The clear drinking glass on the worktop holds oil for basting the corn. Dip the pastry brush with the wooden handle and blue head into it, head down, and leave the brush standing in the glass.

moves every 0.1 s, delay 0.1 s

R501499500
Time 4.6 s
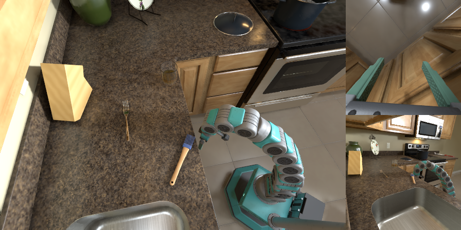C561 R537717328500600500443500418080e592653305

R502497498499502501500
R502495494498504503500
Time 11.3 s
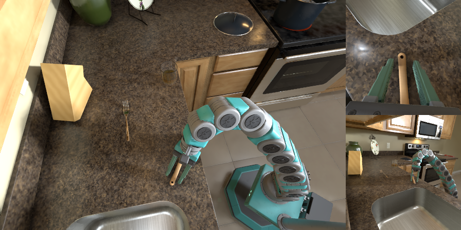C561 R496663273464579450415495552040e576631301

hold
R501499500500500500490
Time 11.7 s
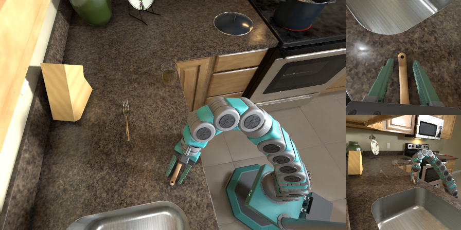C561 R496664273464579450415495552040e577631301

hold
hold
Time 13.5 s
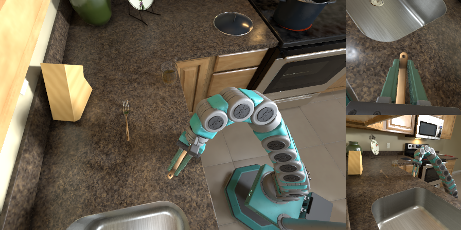C561 R496650277453573450417483552017e580629303

R501498501
R498492509499503503500
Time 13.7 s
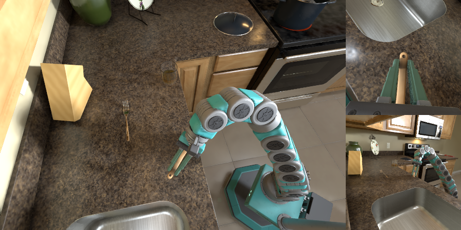C561 R496650277454573450417483552017e579629303

R494484520498506506500
R491476532497509509500
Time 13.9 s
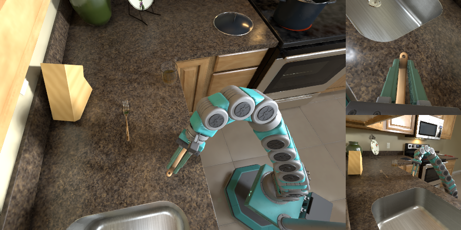C561 R495648279450571451419481555017e580629303

R487471541496511512500
R486466548496513515500
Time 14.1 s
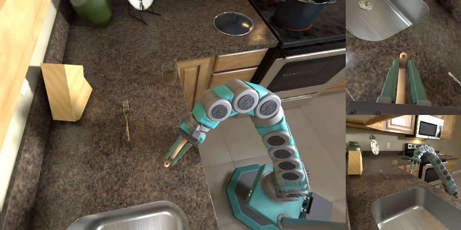C561 R493644285444568452422478559017e581629306

R486463551496515516500
R487461553496516516500
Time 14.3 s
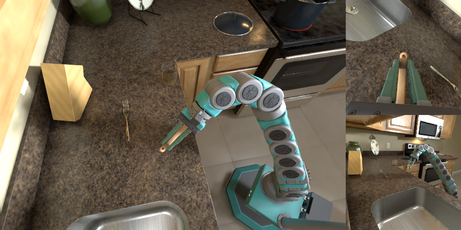C561 R490635298431558457433471569017e584629310

R486461555495516516500
R485462556495516517500
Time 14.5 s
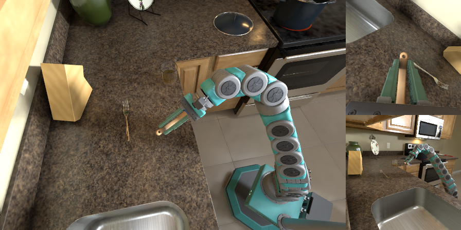C561 R487627310420549464445466576017e587629313

R486463555495516517500e507503511
R488463555495516518500e506504509
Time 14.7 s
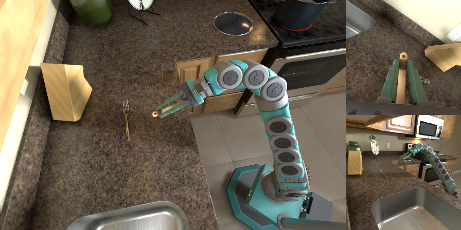C561 R484619322411537473459463583017e587630317

R487464557495517518500e505504509
R488464558495517518500e504504509
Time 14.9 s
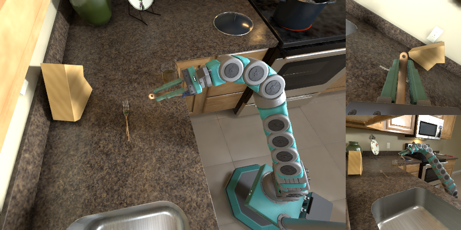C561 R482612334405525482473461588017e587632319

R490466560495518519500e502505508
R492469561494519520500
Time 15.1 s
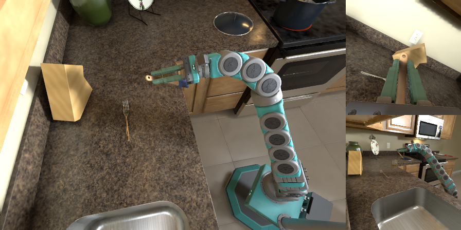C561 R480606343402516490484461591017e586634321

R494472562494520521500
R495477562494520521500
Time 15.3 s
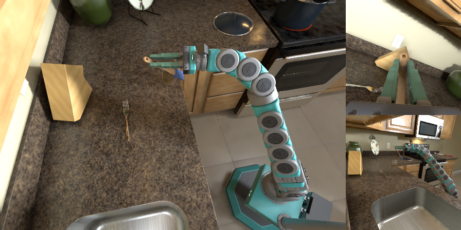C561 R479598360400498506506465593017e585636323

R494485562494520520500
R495493555494518518500
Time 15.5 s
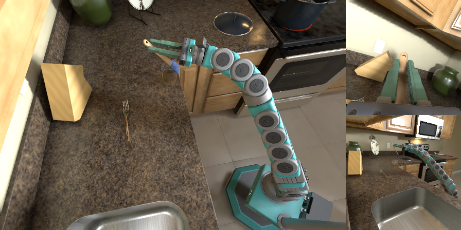C561 R478594373403484520524470592017e584639325

R497500544495515516500e478523499
R500503533496512512500e480521497
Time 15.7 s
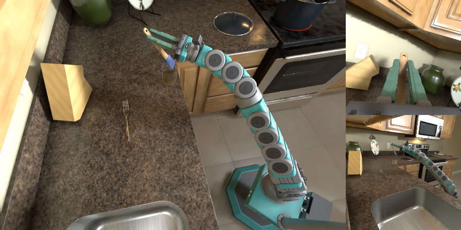C561 R477593384409473532538477590017e579643326

R500504523497509509500e483518497
R500503512498506505500e489511498
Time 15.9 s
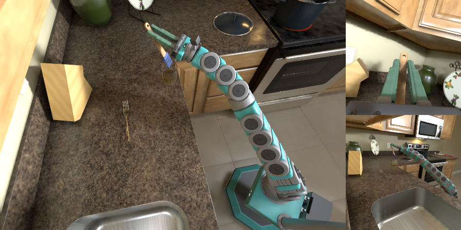C561 R477594391414467539547483587017e575648326

R499502503e495505498
Re498501499
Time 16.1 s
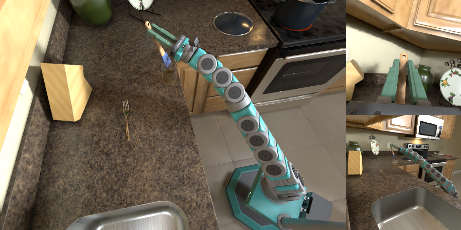C561 R477595393416465543550485585017e573651326

hold
R501500502
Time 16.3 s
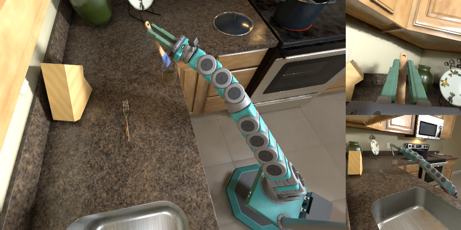C561 R477594392417465543550485585017e573650326

R502501507498501501500
R504503513497502502500e501500505
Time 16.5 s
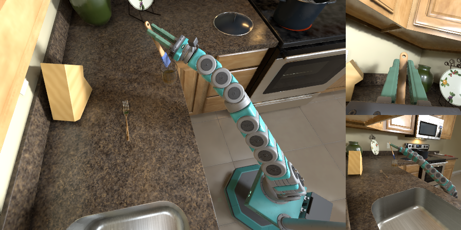C561 R477595393417465543550485585017e572651326

R506512509498502502500e507502501
R506523503499501500500e513506498
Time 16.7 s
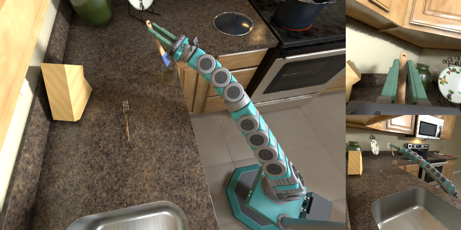C561 R477595395418465545552488585017e573650327

R502530499499500498500e514506499
R500531501498500496500e515503503
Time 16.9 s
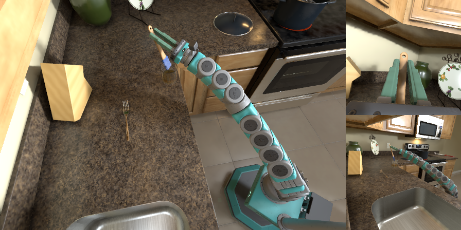C561 R479602396418465546552488585017e575652326

R496530500498500494500e512501505
R496524499499500494500
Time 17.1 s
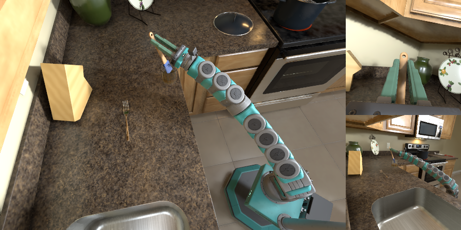C561 R478610397417468546552488585017e578654326

R498519501499500495500
R498517501499500496500
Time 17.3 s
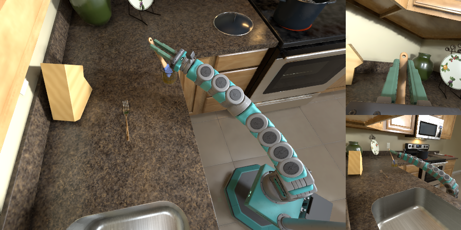C561 R477615396416472547551486585017e580654327

R499512501499500497500
R500508501
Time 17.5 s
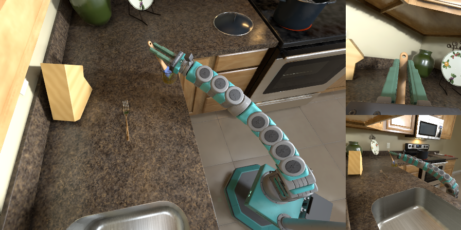C561 R476618396415474547551486585017e581654328

hold
R500500500500500499500
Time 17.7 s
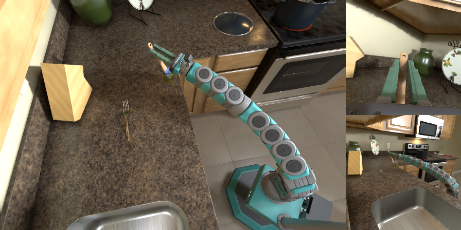C561 R476619397415475547551486585017e582654328

hold
hold
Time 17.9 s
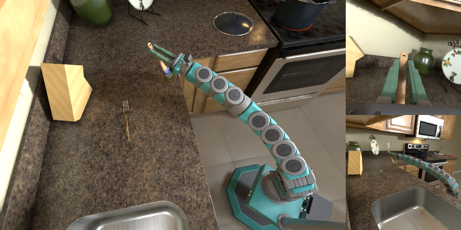C561 R475619397415476547551485585017e582653329

R502500500500500500519
hold
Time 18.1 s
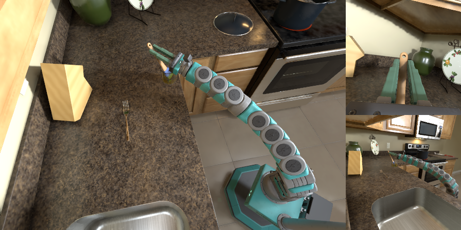C561 R475620397415476547551485585017e582653329

hold
hold
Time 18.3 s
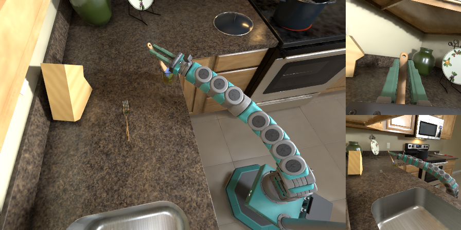C561 R475620397415476547551485585017e582653329

hold
hold
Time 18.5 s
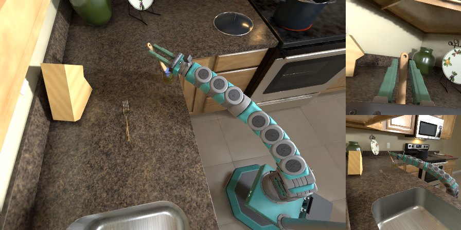C561 R475620397415476547551485585027e582653329

hold
hold
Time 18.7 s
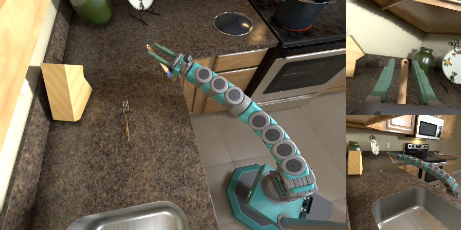C561 R475620396415476547551485585036e582653329

R503498500500500500540
R509498498500500500540
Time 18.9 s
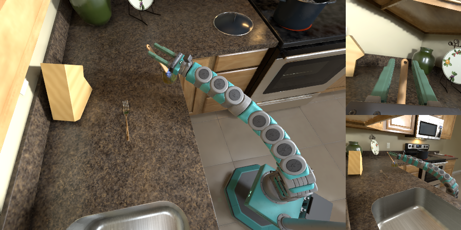C561 R475620397415476547551485585040e582653329

R515498496500500501536
R520499492
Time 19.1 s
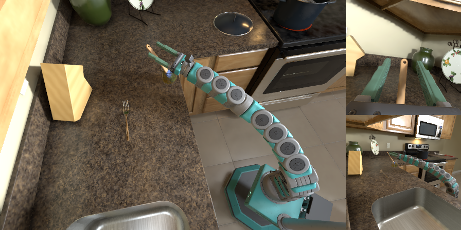C561 R478619396415476547551485585058e585652329

R523500488
R530498486
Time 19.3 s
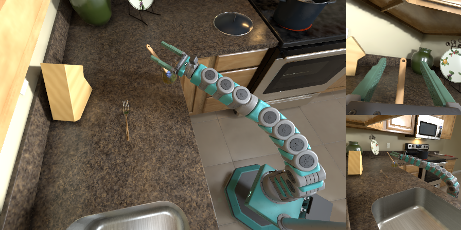C561 R481620394415475547551485585071e591652331

R536497483500499499500
R539497481
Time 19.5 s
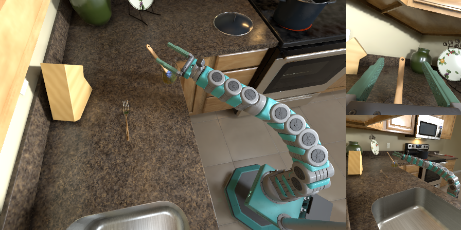C561 R487620391416475548552486584080e600651333

R540500481
R536500482
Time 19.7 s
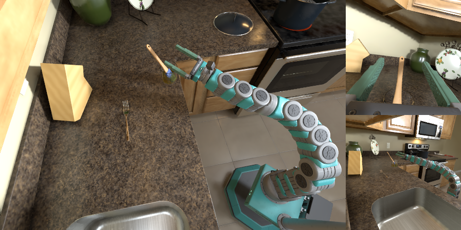C561 R497619385415475547552485584080e611650335

R529500486
R518500492
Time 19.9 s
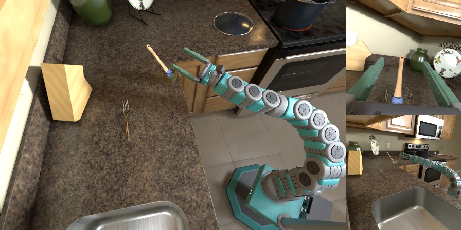C561 R505619380415475547551485585080e620650336

R507501498
hold
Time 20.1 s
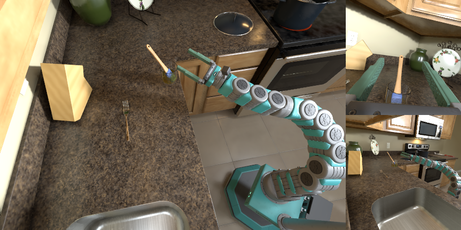C561 R508618379415475547551485585080e625650335

hold
hold
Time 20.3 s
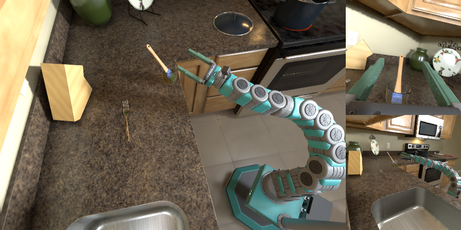C561 R508619379415476547551485585080e626649335

hold
hold
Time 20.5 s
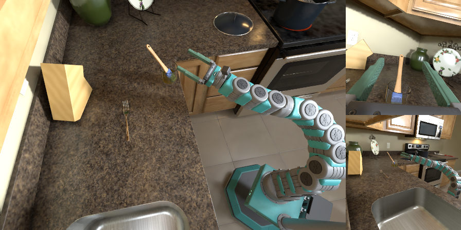C561 R507619379415476547551485585080e626649335

hold
hold
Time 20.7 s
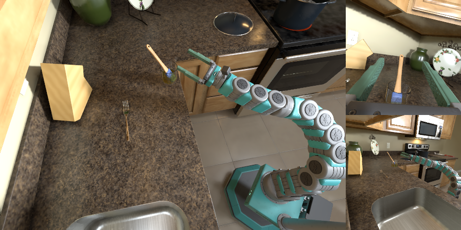C561 R507619379415476547551485585080e626649335

hold
hold
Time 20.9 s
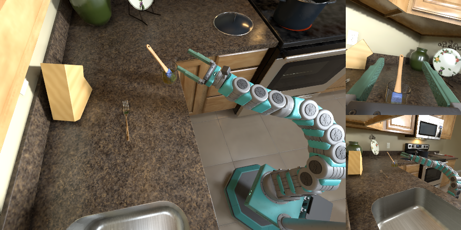C561 R507619379415476547551485585080e626649335

hold
hold
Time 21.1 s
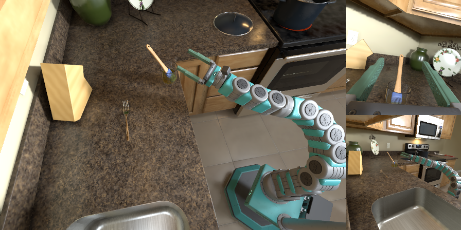C561 R507619379415476547551485585080e626649335

hold
